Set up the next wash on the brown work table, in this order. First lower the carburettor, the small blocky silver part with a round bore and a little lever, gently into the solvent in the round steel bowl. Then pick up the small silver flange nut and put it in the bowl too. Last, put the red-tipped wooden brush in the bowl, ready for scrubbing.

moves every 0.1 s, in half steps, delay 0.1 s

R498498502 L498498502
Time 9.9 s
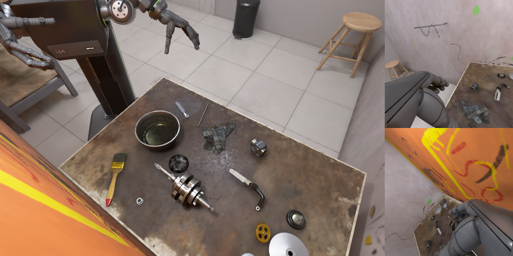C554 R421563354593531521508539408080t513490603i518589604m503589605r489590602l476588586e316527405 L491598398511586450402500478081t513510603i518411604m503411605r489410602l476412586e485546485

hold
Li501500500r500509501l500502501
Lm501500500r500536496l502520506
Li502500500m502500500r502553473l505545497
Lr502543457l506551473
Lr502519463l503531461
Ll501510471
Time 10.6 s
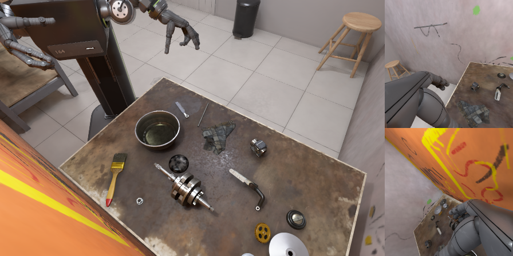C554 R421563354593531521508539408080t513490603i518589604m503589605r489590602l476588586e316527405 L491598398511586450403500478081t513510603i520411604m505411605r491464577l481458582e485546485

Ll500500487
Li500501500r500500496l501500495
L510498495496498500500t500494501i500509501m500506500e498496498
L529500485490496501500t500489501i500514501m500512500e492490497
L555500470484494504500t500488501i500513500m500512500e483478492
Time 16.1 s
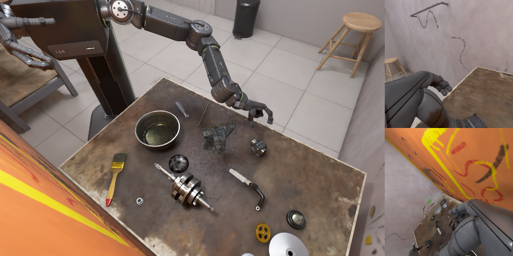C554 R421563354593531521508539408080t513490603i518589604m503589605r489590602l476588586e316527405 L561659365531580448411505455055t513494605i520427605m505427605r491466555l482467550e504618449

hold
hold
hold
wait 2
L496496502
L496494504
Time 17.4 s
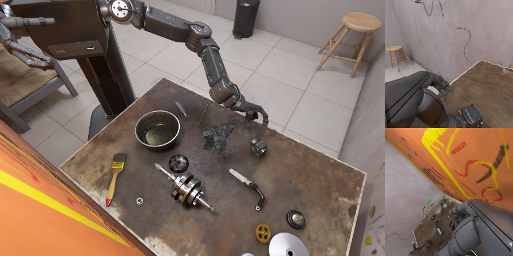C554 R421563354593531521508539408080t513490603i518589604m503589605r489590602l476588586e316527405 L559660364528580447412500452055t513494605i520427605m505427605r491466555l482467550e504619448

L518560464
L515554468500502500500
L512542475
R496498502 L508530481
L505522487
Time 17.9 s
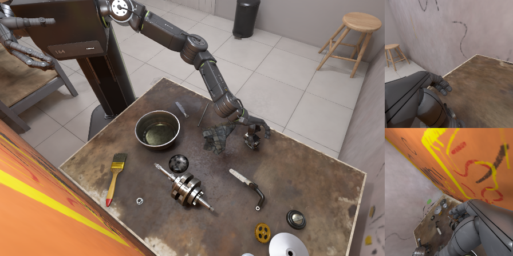C554 R421563354593531521508539408080t513490603i518589604m503589605r489590602l476588586e316527405 L563672357527580447411500454055t513494605i520427605m505427605r491466555l482467550e499626438

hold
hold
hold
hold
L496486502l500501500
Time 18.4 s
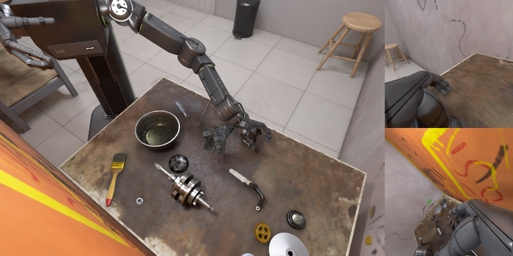C554 R421563354593531521508539408080t513490603i518589604m503589605r489590602l476588586e316527405 L564675356528580447411500454055t513494605i520427605m505427605r492466555l482467550e498627435

L491470511
L479458528498496498500
L465458550498494498500
L452472565498490498500e530466575
L451490571500490500500l500499500
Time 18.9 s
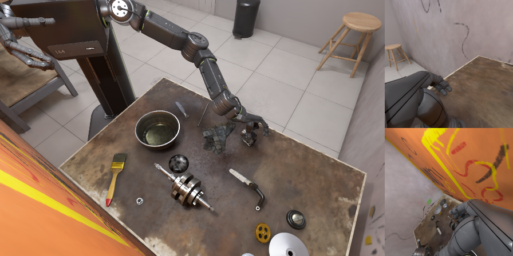C554 R421563354593531522508539408080t513490603i518589604m503589605r489590602l476588586e315527405 L559668362530579447413501451055t513494605i520427605m505427605r492466555l482468550e502624445

L461514552500490502500
L479532528
L494538505500496502500
L501532494
L505522489
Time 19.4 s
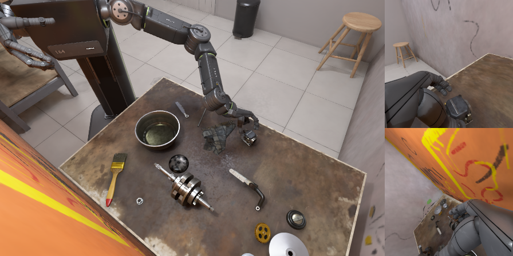C554 R421563354593531521508539408080t513490603i518589604m503589605r489590602l476588586e316527405 L555673368532580449415500447055t513494605i520427605m505427605r491466555l482467550e503622450

L503516492
hold
L500502498
hold
hold
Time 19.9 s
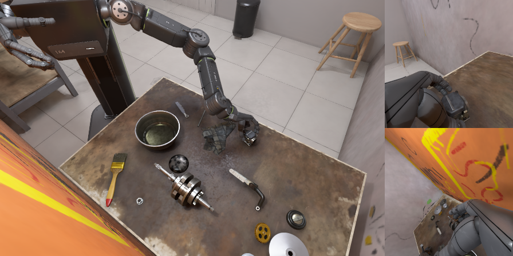C554 R421563354593531521508539408080t513490603i518589604m503589605r489590602l476588586e316527405 L556676367532580449415500447055t513494605i520427605m505427605r491466555l482467550e502625448

hold
L498494504t500495500i500505500m500505500
L501492508
L501492508t500495500i500505500m500505500
L498494504t500496500i500505500m500505500
Lt500501500i500505500m500505500
Li500505500m500505500
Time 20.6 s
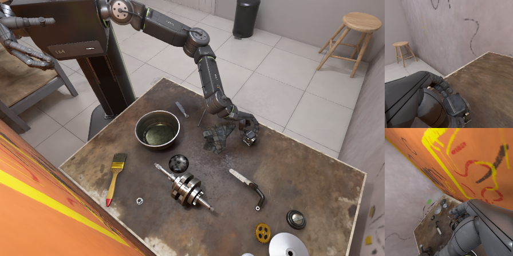C554 R421563354593531521508539408080t513490603i518589604m503589605r489590602l476588586e316527405 L556676368532580449415500447043t513489605i520434605m505434605r491466555l482467550e502625448

Lt500501500i500505500m500505500
Li500505500m500505500
Li500502500m500505500
Li500499500m500505500
Li500499500m500505500
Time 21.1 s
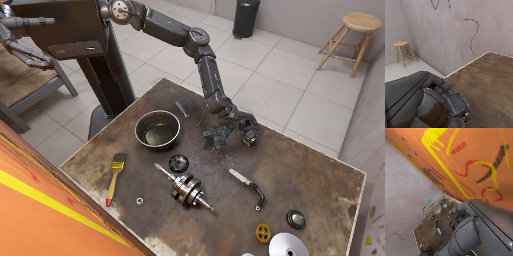C554 R421563354593531521508539408080t513490603i518589604m503589605r489590602l476588586e316527405 L556675368532580449415500447038t513491605i520439606m505441605r491466555l482467550e502624449

Lm500505500
Lt500494500i500503500m500502499
Lt500487499i499507499m500505498r500500498l501500498
Lt500486498m500505497
Lt501483497i499508498m500508496r500500498l501500498
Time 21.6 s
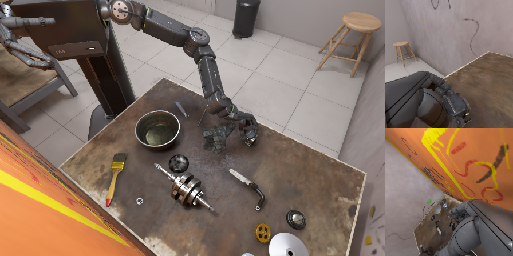C554 R421563354593531521508539408080t513490603i518589604m503589605r489590602l476588586e316527405 L556676368532580449415500447034t513489605i520439606m505444606r491466555l482467550e502625448

Lt502482497i499510498m500509496r500500498l500500498
Lr500500498
Lr500500498l500500498
Lr500500498
hold
Lr500500498l500499498
hold
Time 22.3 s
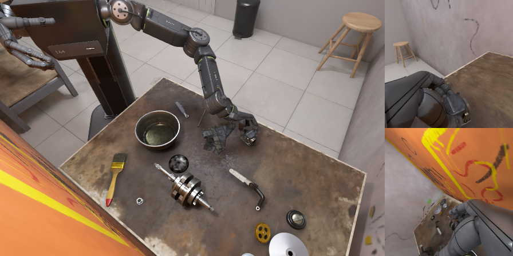C554 R421563354593531521508539408080t513490603i518589604m503589605r489590602l476588586e315527405 L556676367532580449415500447032t512487604i520440605m506445605r492466550l482466545e502625448

hold
Lt503483497r500499498l500499498
R496494502 L498492502
R496484502e504484500 L498482502e500486498
R496468502e504468500 L498466502e500470498
R496452502e504454500 L498448502r500499499e500454498
R496438502e502450500 L498434502t502482496i499509497m499509496e502446500
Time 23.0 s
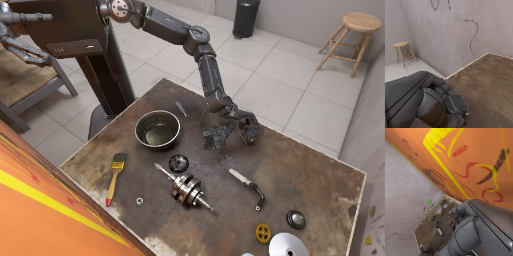C554 R421559354593531522508539408080t513490603i518589604m503589605r489590602l476588586e316523406 L556671367532580449415500447030t513486604i520441605m506445605r492465547l482465543e502620449

R498436502e502448500 L498430502t502480496i499510497m499510496e502444502
R498442502e502448498 L498436502t502479495i499511497m499511496e502446500
R496448502e504448498 L498442502t502478495i499512497e500448498
R496448502e502448498 L498444502t502477494i498513496m500510496e500448498
R496448502e502448498 L496444502e500450498
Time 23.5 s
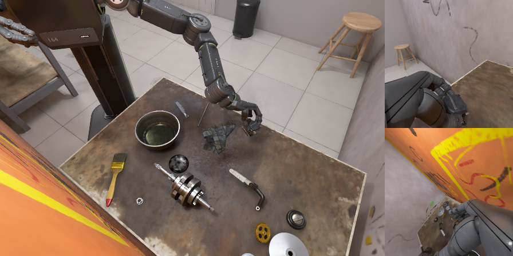C554 R421548354593531521508539408080t513490603i518589604m503589605r489590602l476588586e316513406 L556660367532580449415500447029t513485604i520441605m504447605r492464547l482465542e503611449

R496446502e502448498 L496442502e500448498
R496448502e502448496 L496444502e500450498
R496448502e504448496 L498446502e500450498
R496456502e504450496 L498454502e498454496
R496470502e504462496 L498468502e498466496
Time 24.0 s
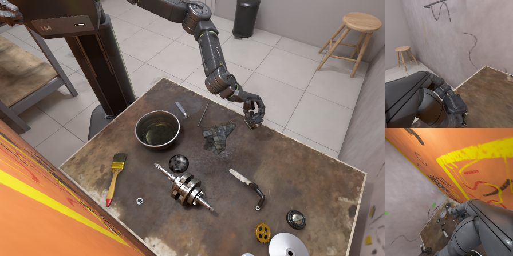C554 R421536354593531521508539408080t513490603i518589604m503589605r489590602l476588586e315502406 L556648368532580449415500447028t513484604i520441605m504446605r492464547l482465542e502599449

hold
hold
hold
hold
hold
L476494504496512498500
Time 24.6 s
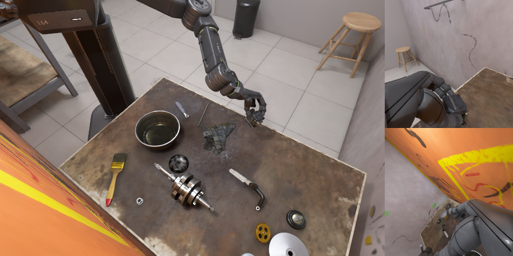C554 R421534354593531522508539408080t513490603i518589604m503589605r489590602l476588586e316497406 L556646368532580449415500447028t513484604i520441605m504446605r492464547l482465542e502595449

L454494505494522499500
L432494507490534497500
L420494506488540499500
L414494507486544499500
L412496507486544499500
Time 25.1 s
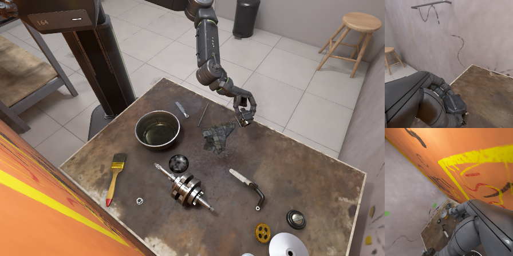C554 R421534354593531522508539408080t513490603i518589604m503589605r489590602l476588586e316497405 L543646368520575437405498468028t513484604i520441605m504446605r492464547l482465542e505588459

L412496507488544499500
L412498507488544501500
L412496505488544501500
L412498505488546501500
L412498505488546501500
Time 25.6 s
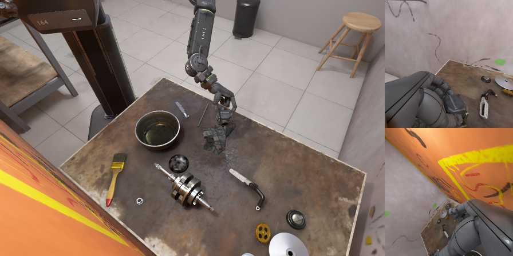C554 R421534354593531522508539408080t513490603i518589604m503589605r489590602l476588586e316497405 L526646368501569428400497496028t513484604i520441605m504446605r492464547l482465542e507579464

L414498507490546501500
L418498504490542501500e500490516
L424498504492540501500e496508522
L426500505492538501500e494516525
L424500506492542499500e491526531
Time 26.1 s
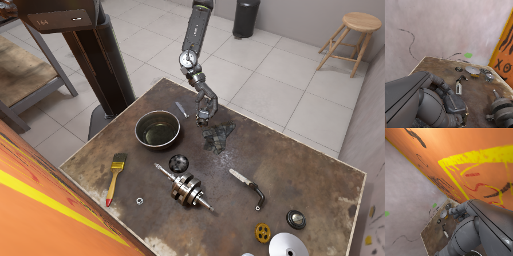C554 R421534354593531522508539408080t513490603i518589604m503589605r489590602l476588586e316497405 L508646369477564427404498528028t512484604i520441605m504446605r492464547l482465542e507575467

L420500504492544499500e488536535
L416500504494546501500e482550538
L416500502494546501500e481550534
L416502502496546500500e484542524
L416502501498546500500e487536513
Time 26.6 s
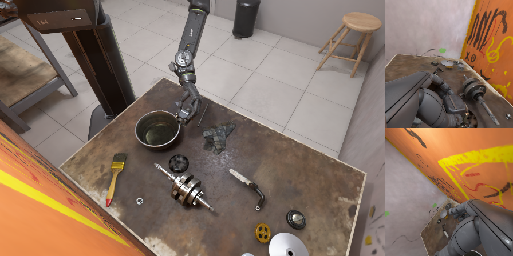C554 R421534354593531522508539408080t513490603i518589604m503589605r489590602l476588586e316497405 L490647370455561435418500557028t512484604i520441605m504446605r492464547l482465542e505582474

L414502501498546500500
L411504499498546500500
L411506499500546500500
L409512499502546500500
L409516499502546498500
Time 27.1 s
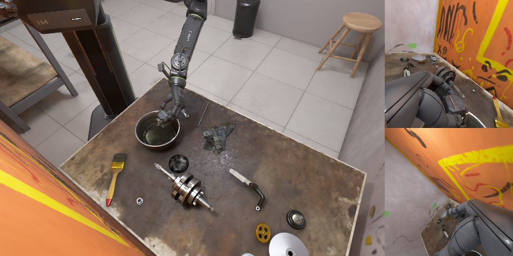C554 R421534354593531521508539408080t513490603i518589604m503589605r489590602l476588586e316497405 L469649370434561456444500583028t512484604i520441605m504446605r492464547l482465542e504588472

L414520501502542498500
L424520502502536496500t502478494i499514496m500509496
L444518502502524496500
L468510501502514498500
hold
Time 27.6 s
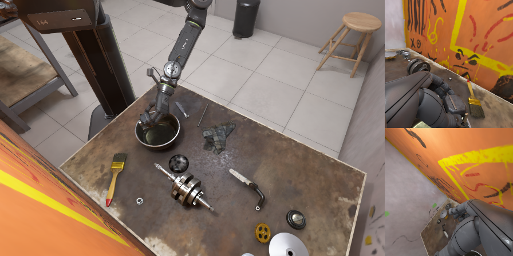C554 R421534354593531521508539408080t513490603i518589604m503589605r489590602l476588586e316497405 L454653370427563472464500593028t512484604i520441605m504446605r492464547l482465542e504589464

hold
hold
hold
L502514496
L505534489
L507556489
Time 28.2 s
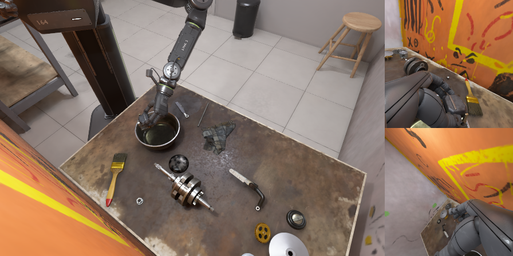C554 R421534354593531521508539408080t513490603i518589604m503589605r489590602l476588586e316497405 L454655370427563474466500594028t511484604i520441605m504446605r492464547l482465542e504591462

L503568494
L502570500t504478495
L498564502
L498550504
L498536502
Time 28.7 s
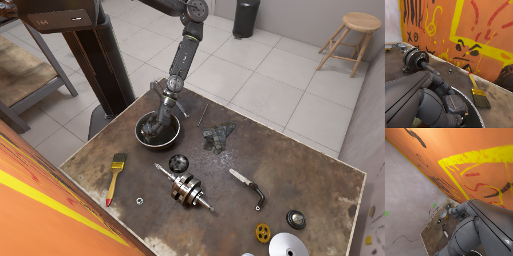C554 R421534354593531521508539408080t513490603i518589604m503589605r489590602l476588586e316497405 L455668368427563474466500594028t512484604i520441605m504446605r492464547l482465542e500601461

L500524502
L498516502
L498512502
L500510502
hold
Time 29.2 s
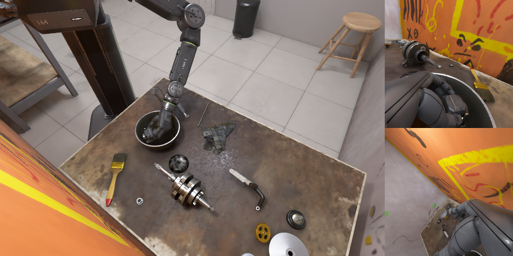C554 R421534354593531521508539408080t513490603i518589604m503589605r489590602l476588586e316497405 L455675369427563474466500594028t512484604i520441605m504446605r492464547l482465542e496607461

Lt503477494i497515496m501508498
hold
hold
L498498500
hold
